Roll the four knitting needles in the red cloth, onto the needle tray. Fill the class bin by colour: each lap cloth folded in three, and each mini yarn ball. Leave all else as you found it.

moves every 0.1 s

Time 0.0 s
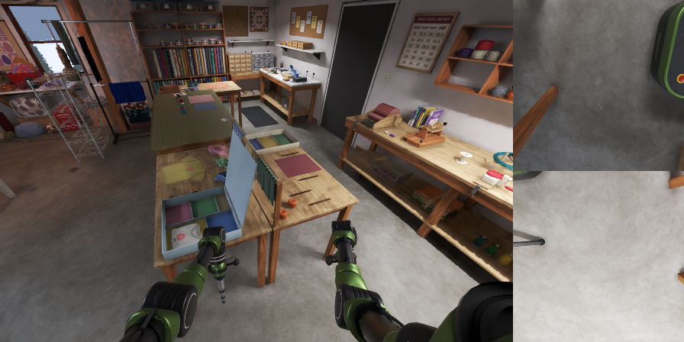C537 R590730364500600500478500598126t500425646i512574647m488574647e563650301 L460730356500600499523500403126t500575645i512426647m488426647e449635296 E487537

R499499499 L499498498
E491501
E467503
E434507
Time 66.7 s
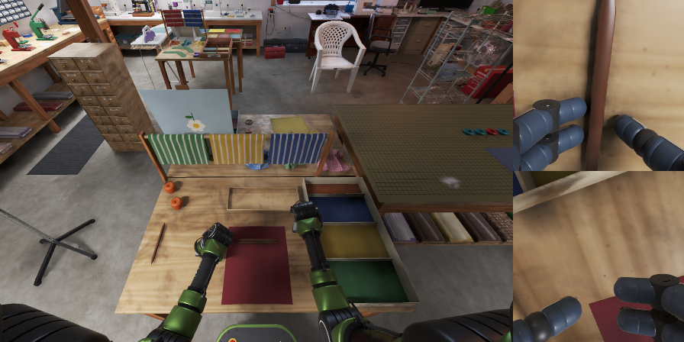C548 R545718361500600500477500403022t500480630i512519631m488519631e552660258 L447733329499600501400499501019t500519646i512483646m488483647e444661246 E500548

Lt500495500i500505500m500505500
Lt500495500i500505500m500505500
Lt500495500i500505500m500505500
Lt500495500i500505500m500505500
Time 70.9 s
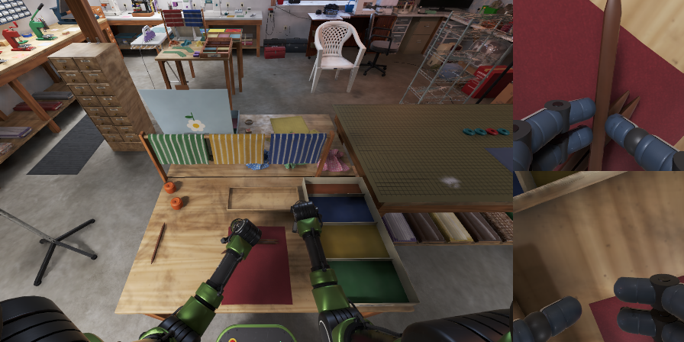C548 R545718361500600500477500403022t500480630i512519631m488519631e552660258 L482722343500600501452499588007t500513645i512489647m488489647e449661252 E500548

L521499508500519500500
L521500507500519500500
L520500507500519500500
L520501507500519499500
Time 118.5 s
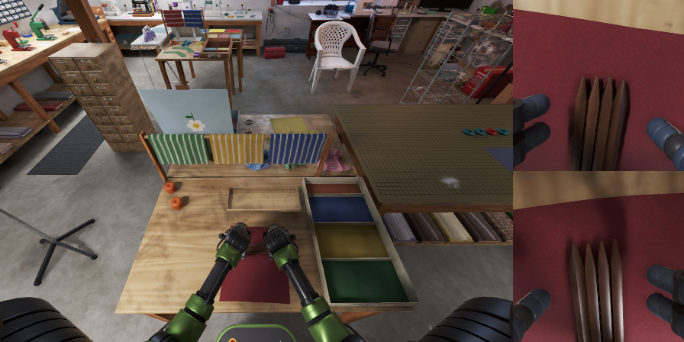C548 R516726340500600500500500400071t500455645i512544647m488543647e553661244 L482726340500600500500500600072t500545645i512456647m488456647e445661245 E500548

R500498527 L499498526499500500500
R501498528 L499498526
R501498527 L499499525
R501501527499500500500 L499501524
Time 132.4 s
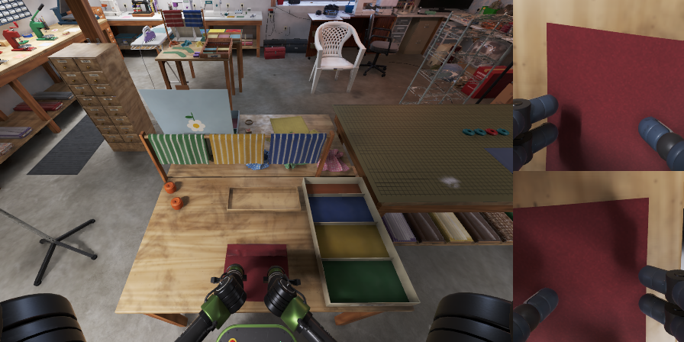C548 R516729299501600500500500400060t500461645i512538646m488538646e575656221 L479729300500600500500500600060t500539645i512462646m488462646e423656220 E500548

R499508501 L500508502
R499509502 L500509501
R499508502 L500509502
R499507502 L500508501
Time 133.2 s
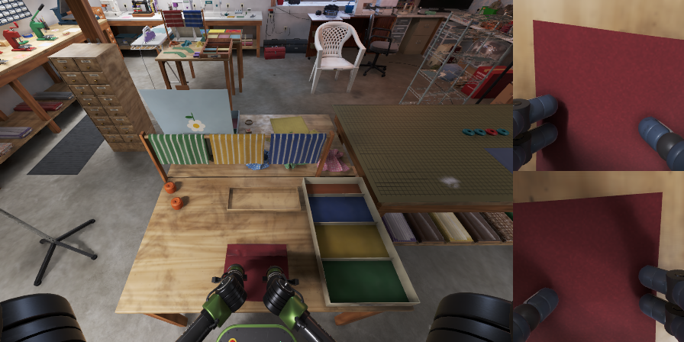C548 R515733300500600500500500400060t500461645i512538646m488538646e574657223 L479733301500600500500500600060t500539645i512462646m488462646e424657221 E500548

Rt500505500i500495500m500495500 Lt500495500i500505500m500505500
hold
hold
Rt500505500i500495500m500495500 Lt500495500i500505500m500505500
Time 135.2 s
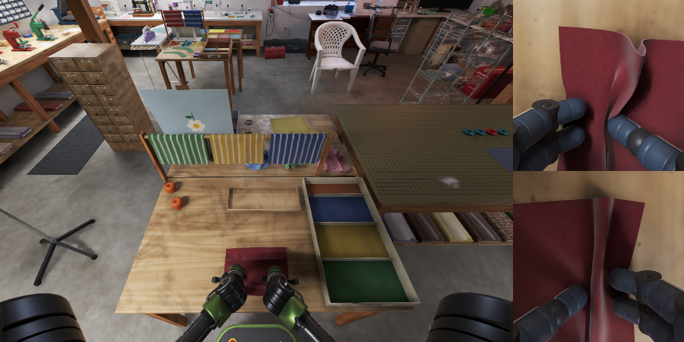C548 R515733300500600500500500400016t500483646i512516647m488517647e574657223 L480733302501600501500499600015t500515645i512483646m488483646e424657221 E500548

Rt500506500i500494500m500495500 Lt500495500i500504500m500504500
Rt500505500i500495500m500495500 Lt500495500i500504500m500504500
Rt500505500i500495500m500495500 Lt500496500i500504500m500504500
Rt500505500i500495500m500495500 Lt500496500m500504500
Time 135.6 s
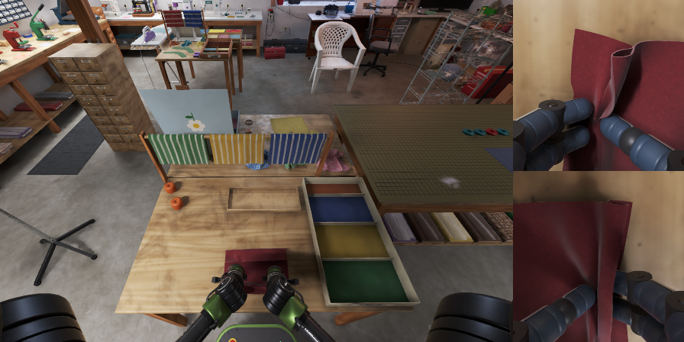C548 R515733300500600500500500400004t500490645i512510647m488511647e574657223 L480733302501600501500499600006t500510645i512487646m488487646e424657221 E500548

Rt500505500i500495500m500495500 Lt500496500i500504500m500504500
Rt500505500i500495500m500495500 Lt500496501m500504501
Rt500505500i500495500m500495500 Lt500496501i500504501m500504501
Rt500501500i500494500m500495500 Lt500496500i500504500m500504500
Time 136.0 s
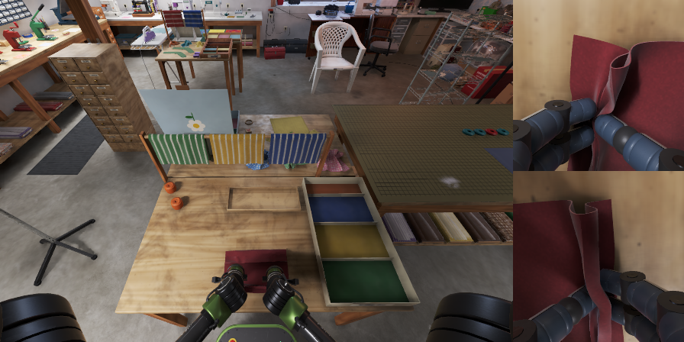C548 R515732300500600500500500400000t500493646i512507648m488508647e574657223 L480733302501600501500499600000t500506646i512490647m488491647e424657221 E500548

Ri500493499m500494499 Lt500495500i500504500m500505500
Rt500500499i500498499m500493499 Lt500499500i500505500m500506500
Rt500505498i500496498m500497498 Li500505500m500501500
Rt500509497i500494497m500495498 Li500506499m500501499
Rt500511496i500492497m500494497 Li500507499
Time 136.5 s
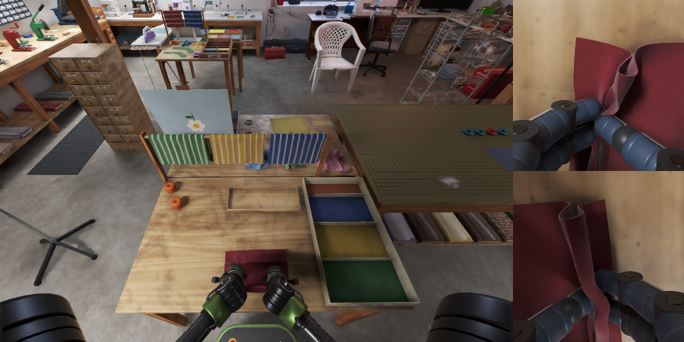C548 R515732300500600500500500400000t500493646i512505647m488505647e574657223 L480732302501600501500499600000t500506646i512493647m488491647e424657221 E500548

R501500500 L499501500t500495498i500503499m500504499
R501496500 L499498501t500492496i500506497m500507497
R501490502i500492496 L499491502t500489495i500507496m500509497
R500484503 L499484504
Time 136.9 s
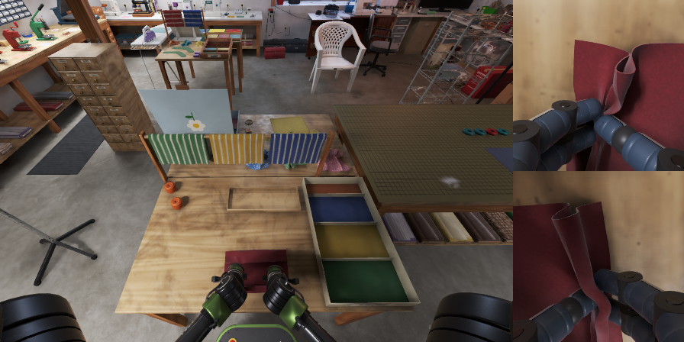C548 R515731300501600500500500400000t500493646i512505648m488505647e574657222 L479731302500600500500500600000t500505646i512494647m488492647e424657220 E500548

R500480505 L500480505501500500500
R500479507501500500500 L500479506i500507497
R501479509503500500500 L501481508502500500500
R500480511 L501481510503500500500
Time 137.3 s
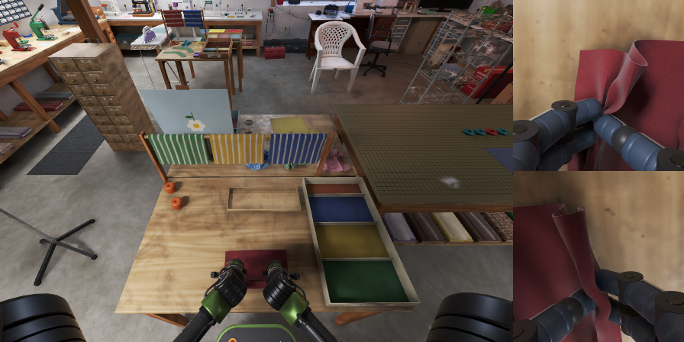C548 R515724303500600502500502400000t500493646i512505647m488505647e573657222 L480724304501600502500498600000t500505646i512494647m488492647e425657220 E500548

R500481511504500500500 L501483511504500500500
R500481512504500500500 L500483512504500500500
R500483511 L500485510504500500500
R500486509503500500500 L500488508
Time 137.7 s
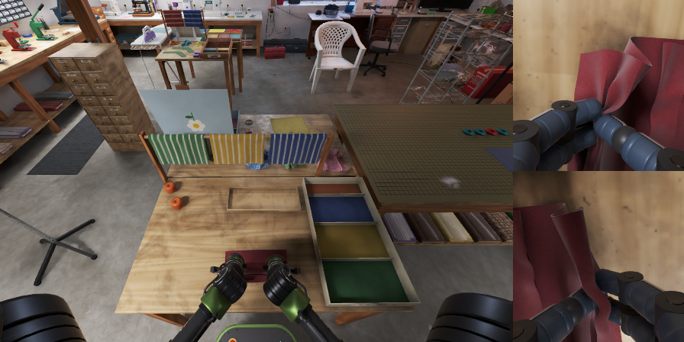C548 R515718307500600505500505400000t500494646i512505647m488505647e573657222 L480719308501600506500494600000t500505646i512494647m488492647e425657220 E500548

R500491506 L500492504
L501496502501500500500
hold
hold
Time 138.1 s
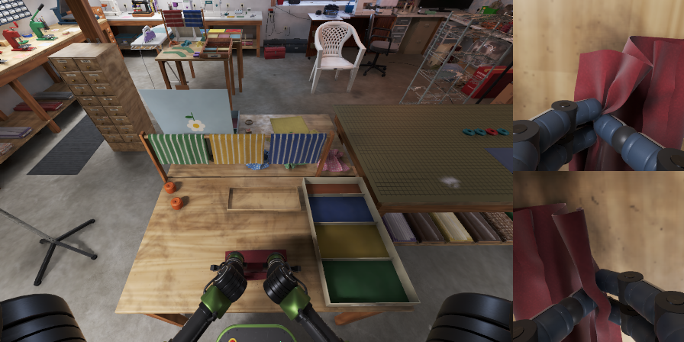C548 R515716308500600507500507400000t500494646i512505647m488505647e572657222 L480717309501600507500493600000t500505646i512494647m488492647e426657221 E500548

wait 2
R500500499
R500499500 L500499501
R500497504 L500498504
R500495510501500500500 L500496508
R500492517 L500493514501500500500
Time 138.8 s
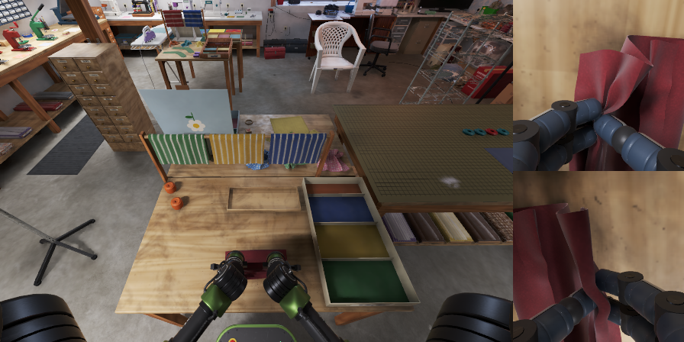C548 R515715310500600507500507400000t500494646i512505647m488505647e571658223 L480717310501600507500493600000t500505646i512494647m488492647e427658221 E500548

R501489522502500500500 L500491519502500500500
R501487524 L500490521
R501487525502500500500 L501490521502500500500
R501489526 L501491522502500500500
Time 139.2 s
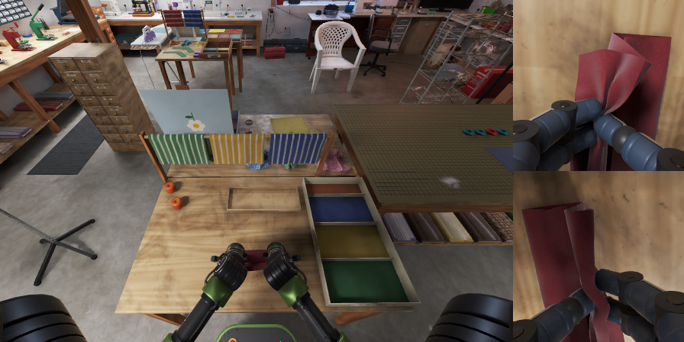C548 R515712317500600509500509400000t500494646i512505647m488505647e567659225 L480714317501600509500491600000t500505646i512494647m488492647e430659224 E500548

R501492526502500500500 L501493523
R501496527501500500500 L501496524
R501499527500500500500 L502499524500500500500
R501504527 L501503525499500500500
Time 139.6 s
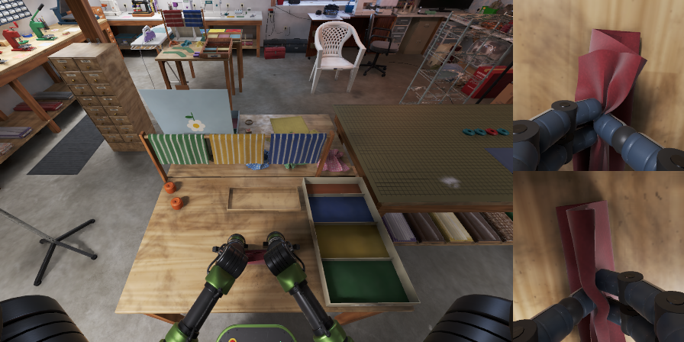C548 R516710326500600510500510400000t500494646i512505647m488505647e561660230 L481712325501599510500490599000t500505646i512494647m488492647e435660229 E500548

R501507527499500500500 L501506524
R501509526499500500500 L501507524499500500500
R501510526498500500500 L501508523499500500500
R500511525 L500510522498500500500
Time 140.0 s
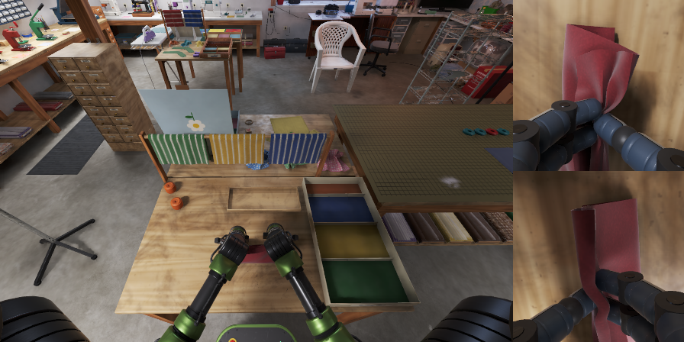C548 R516713335500600508500508400000t500494646i512505647m488505647e556661237 L481715333501600508500492600000t500505646i512494647m488492647e440661235 E500548

R501513524498500500500 L501512521498500500500
R501516521497500500500 L501514520497500500500
R501518520497500500500 L501516518497500500500
R501519519497500500500 L501517517496500500500
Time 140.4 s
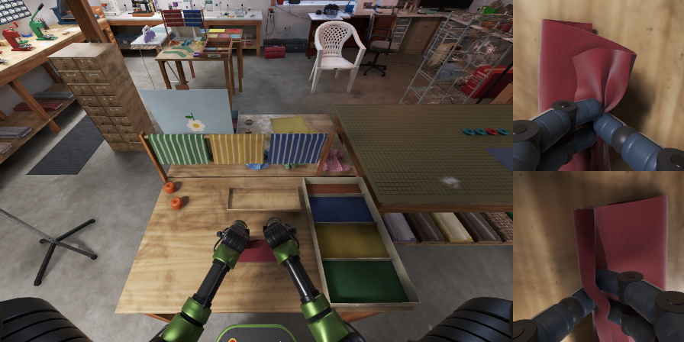C548 R516718343500600504500504400000t500494646i512505647m488505647e553661245 L481719340501600505500495600000t500505646i512494647m488492647e443661242 E500548

R501519517497500500500 L501517516496500500500
R501516514497500500500 L501514513497500500500
R501512510 L501511509498500500500
R501506505499500500500
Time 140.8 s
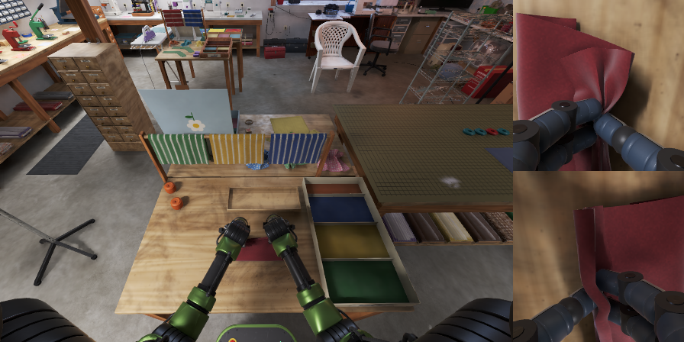C548 R516724348500600501500501400000t500494646i512505647m488505647e550661251 L481725345501600501500499600000t500505646i512494647m488492647e446661248 E500548

hold
R500500500
hold
hold
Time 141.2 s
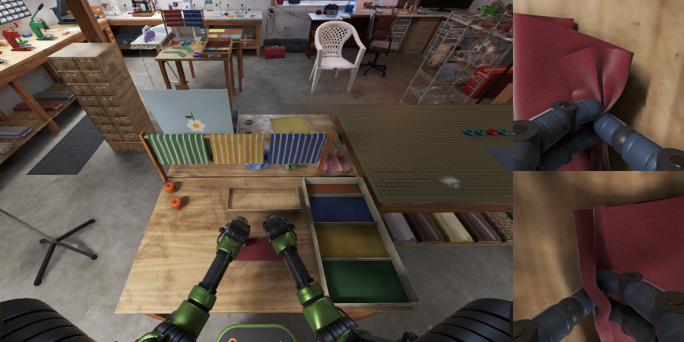C548 R516725349500600500500500400000t500494646i512505647m488505647e550661252 L481725346501600500500500600000t500505646i512494647m488492647e446661249 E500548

hold
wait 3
R500501499 L500501499
R500503499 L500503499
R500505500 L500505500
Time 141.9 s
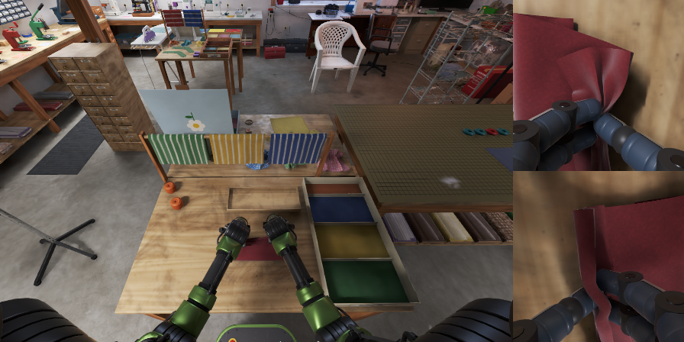C548 R516725349500600500500500400000t500494646i512505647m488505647e550661252 L481726346501600500500500600000t500505646i512494647m488492647e446661249 E500548

R500507500 L500507500
R500508500 L500508500
R500509500 L500508500
R500507500 L500507500
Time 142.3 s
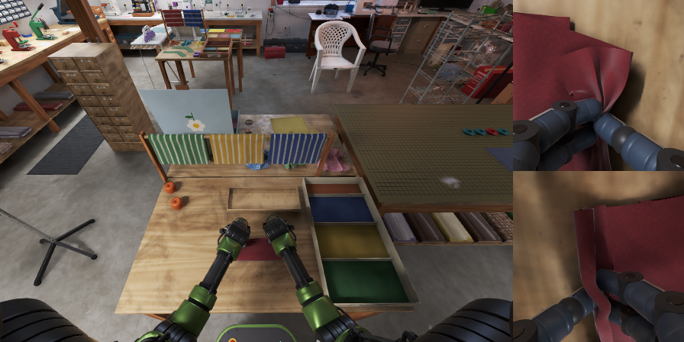C548 R516728349500600500500500400000t500494646i512505647m488505647e549661252 L482729346501600500500500600000t500505646i512494647m488492647e447661250 E500548

R500506500 L500505500
L500503500
hold
hold
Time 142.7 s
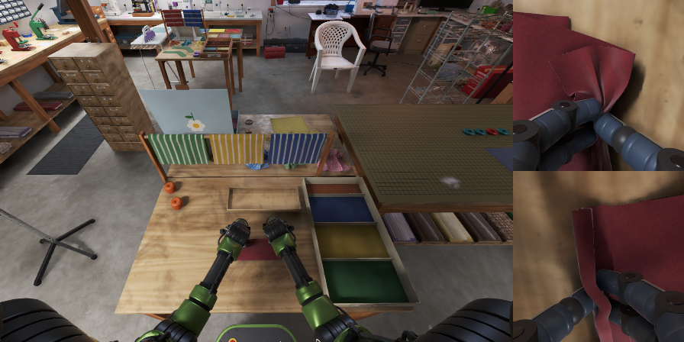C548 R516730350500600500500500400000t500494646i512505647m488505647e549661253 L482730346501600500500500600000t500505646i512494647m488492647e447661250 E500548

hold
R500500501501500500500m500494497 L500500500501500500500t500491496
R500500504502500500500t500502498i500498498m500499498 L500500503502500500500t500497497i500501498m500502498
R500500507504500500500t500491499i500509499m500510499 L500500506504500500500t500509499i500491499m500492499
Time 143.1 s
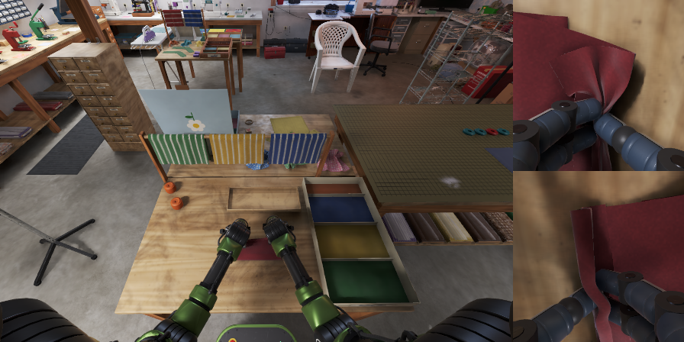C548 R516730350500600501500501400000t500494646i512506647m488506647e549661253 L481730347501600501500499600000t500505646i512493647m488492647e447661250 E500548

R500500509505500500500t500483500i500516500m500516500 L500500509505500500500t500518500i500484500m500486500
R500501510506500500500t500483500i500517500m500517500 L500501510507500500500t500519500i500484500m500485500
R500502510507500500500m500511500 L500502510507500500500t500512500
R500503510508500500500m500505500 L501503510508500500500i500496500
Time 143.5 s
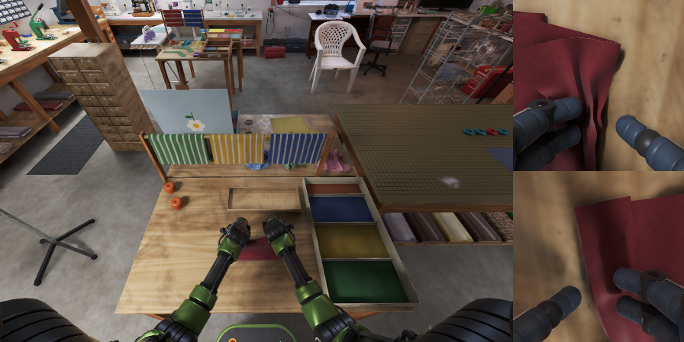C548 R516730354500600507500507400027t500477645i512521647m488521646e549661253 L481731350501600508500492600028t500523645i512478646m488479647e447661250 E500548

R500503510508500500500t500499500i500502500 L500503511508500500500
R500503511506500500500 L500503512507500500500
R500501513504500500500 L500501514
R500500515 L500500515
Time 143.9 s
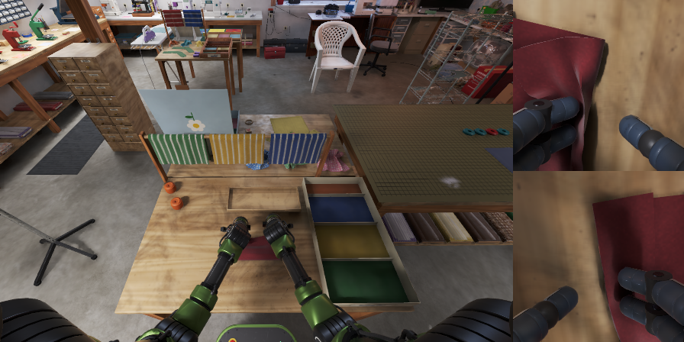C548 R516731358500599515500515401030t500476645i512523647m488523646e549661255 L482732355501599515500485599030t500524645i512477646m488477646e447661251 E500548

R501500516 L500500516
R501499517 L500500516m500501500
R501499516 L500500516
R500499516 L500499516
